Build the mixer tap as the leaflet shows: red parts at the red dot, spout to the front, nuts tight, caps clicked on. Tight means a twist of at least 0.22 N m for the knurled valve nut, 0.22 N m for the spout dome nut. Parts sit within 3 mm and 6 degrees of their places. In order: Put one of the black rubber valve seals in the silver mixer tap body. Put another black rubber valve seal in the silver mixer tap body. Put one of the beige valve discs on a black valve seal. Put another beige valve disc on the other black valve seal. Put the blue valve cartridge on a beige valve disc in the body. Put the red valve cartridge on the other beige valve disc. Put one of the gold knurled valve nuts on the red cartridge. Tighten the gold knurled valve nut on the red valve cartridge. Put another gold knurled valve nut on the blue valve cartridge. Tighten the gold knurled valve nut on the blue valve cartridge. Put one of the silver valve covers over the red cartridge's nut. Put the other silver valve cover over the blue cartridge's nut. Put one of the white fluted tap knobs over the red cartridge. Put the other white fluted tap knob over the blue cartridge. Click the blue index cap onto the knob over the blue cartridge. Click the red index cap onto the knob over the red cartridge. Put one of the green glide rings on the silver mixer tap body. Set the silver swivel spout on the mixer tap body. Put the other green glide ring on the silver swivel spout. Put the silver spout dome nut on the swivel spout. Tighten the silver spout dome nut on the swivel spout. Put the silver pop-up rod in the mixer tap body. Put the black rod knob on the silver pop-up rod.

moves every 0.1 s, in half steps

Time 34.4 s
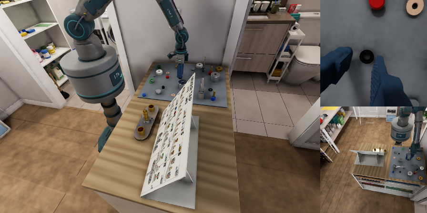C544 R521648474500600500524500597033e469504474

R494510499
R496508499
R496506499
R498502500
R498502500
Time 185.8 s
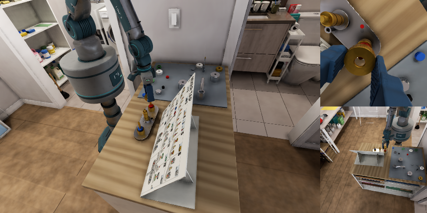C544 R473630402500600500472500596042e436483432

hold
hold
hold
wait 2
R500498506
hold
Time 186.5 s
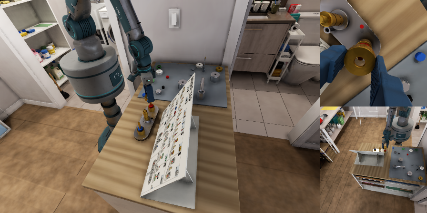C544 R473631402500600500472500596042e436483432

hold
hold
hold
R500500500
R501502498
R501506498
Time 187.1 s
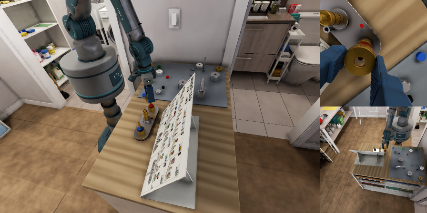C544 R473632402500600500472500596042e437484431

R500508500
R499508502
R499506502
R499506502
R499506502
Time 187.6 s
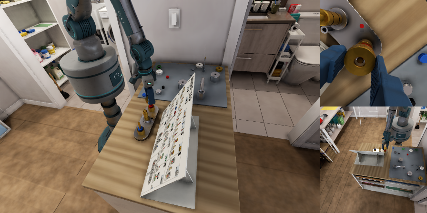C544 R473635402500600500472500596042e438486430

R499506502
R499508504
R497508503
R497508503
R499506502
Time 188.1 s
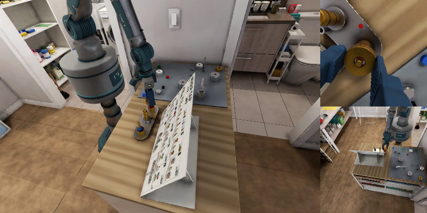C544 R473637402500600500472500596042e440487429

R499506502
R499506502
R498508501
R498508501
R499506502
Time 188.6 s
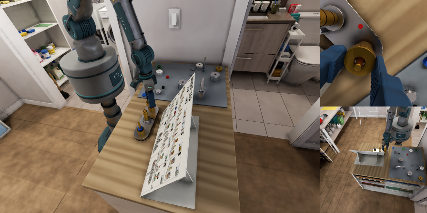C544 R473640402500600500472500596042e441489428

R499506502
R499506502
R499506502
R499506502
R497504503
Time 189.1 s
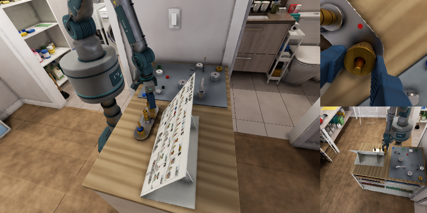C544 R473642402500600500472500596042e442491427

hold
hold
R499496502
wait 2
R499498504
R499500504
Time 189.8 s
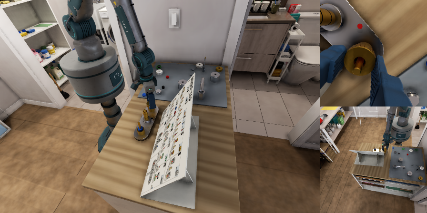C544 R473643402500600500472500596042e442491427

hold
R499500502
hold
R498500501
R497500503
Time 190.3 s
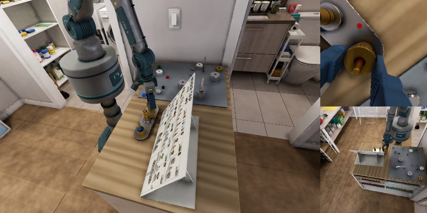C544 R473643402500600500472500596042e443492427

R499500504
R499500502
hold
R498500501
hold
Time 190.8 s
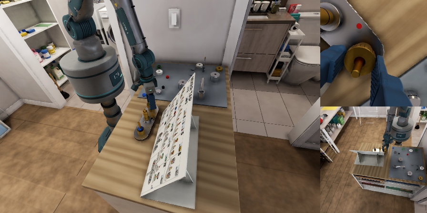C544 R473644402500600500472500596042e443492426

hold
R499500502
hold
R499496502
hold
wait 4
